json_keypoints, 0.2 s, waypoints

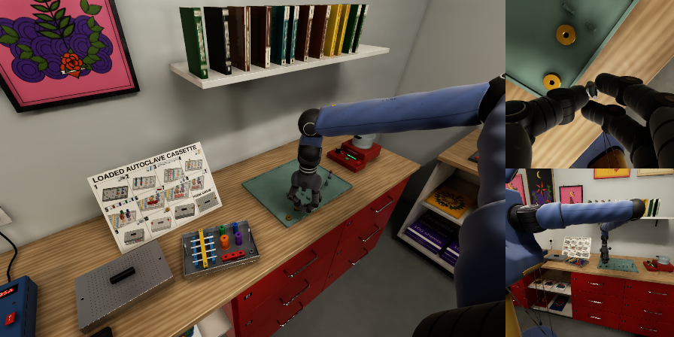R 647 -502 89, -2 -4 -100, -72 -69 4, 0, tips 0 -12 175, 15 14 178, -15 2 174. Base. Camera 135 -46 754, 74 -34 -59, -42 -91 0
{"arm": {"points": [649.5, -497.0, 209.0, 654.0, -494.9, 88.6, 639.6, -508.7, 89.5], "thumb": [0.0, -12.1, 174.8], "index": [15.2, 14.4, 177.9], "middle": [-15.2, 2.0, 174.4]}, "base": [0.0, 0.0, 0.000]}

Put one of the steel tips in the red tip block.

{"arm": {"points": [624.0, -438.9, 209.2, 627.8, -436.8, 88.9, 611.4, -448.2, 89.8], "thumb": [0.0, -3.8, 170.9], "index": [15.2, 2.5, 173.5], "middle": [-15.2, 0.7, 173.7]}, "base": [-0.1, 0.0, 0.000]}
